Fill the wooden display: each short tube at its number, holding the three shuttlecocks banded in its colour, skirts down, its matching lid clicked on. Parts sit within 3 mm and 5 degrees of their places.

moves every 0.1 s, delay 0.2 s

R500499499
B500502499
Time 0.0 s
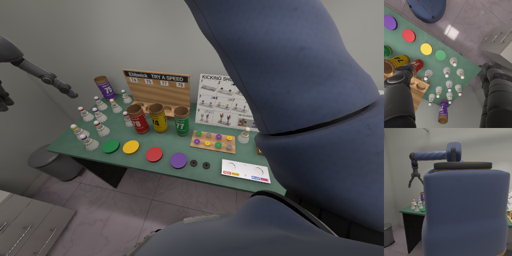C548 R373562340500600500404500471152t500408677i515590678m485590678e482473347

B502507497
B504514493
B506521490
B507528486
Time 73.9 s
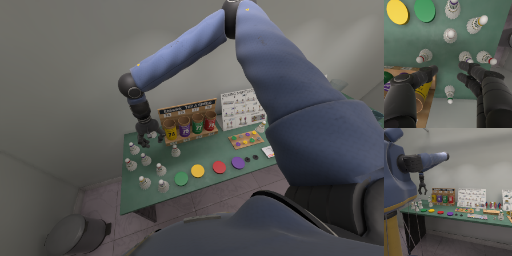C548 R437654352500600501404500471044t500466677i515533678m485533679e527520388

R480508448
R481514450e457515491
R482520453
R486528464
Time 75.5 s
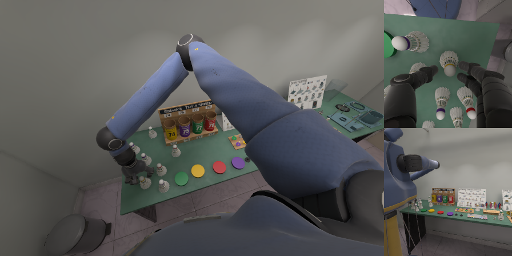C548 R425683321500600500404500471044t500466677i515533678m485533679e495545383

hold
hold
Rt500506500i500494500m500494500
R499499498
Rt500506500m500494500
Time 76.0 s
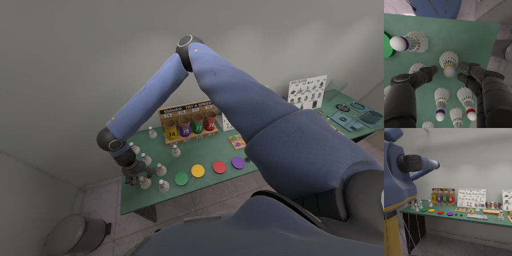C548 R425683320500600500404500471044t500466677i515533678m485533679e495545383

R499499498t500506500i500494500m500494500
Rt500506500i500494500m500494500
Rt500506500i500494500m500494500
Rt500506500i500494500m500494500
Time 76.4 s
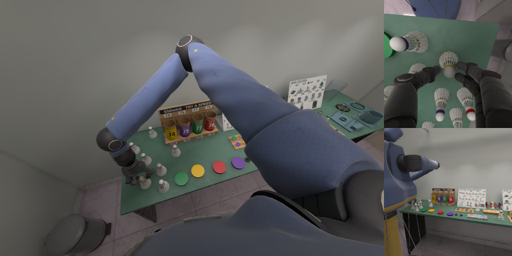C548 R425683320500600500404500471029t500474677i515526678m485526679e495545383

Rt500506500i500494500m500494500
Rt500501500i500494500m500494500
Rt500503499i500497499m500497499
Rt500505498i500497498m500497498
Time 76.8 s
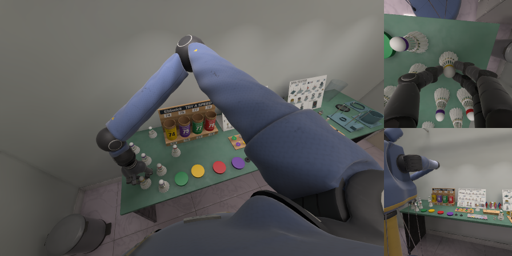C548 R425683320500600500404500471019t500479678i515520679m485520679e495545383

Ri500498498
hold
hold
R499490499
R499480499
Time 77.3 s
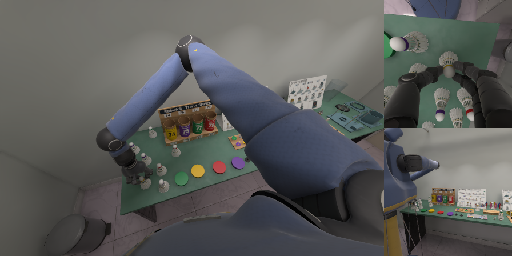C548 R425683320500600500404500471018t500479677i515520678m485520678e495545383

R499471498
R499466497e505475499
R499458498e507468498
R499452498e510464498
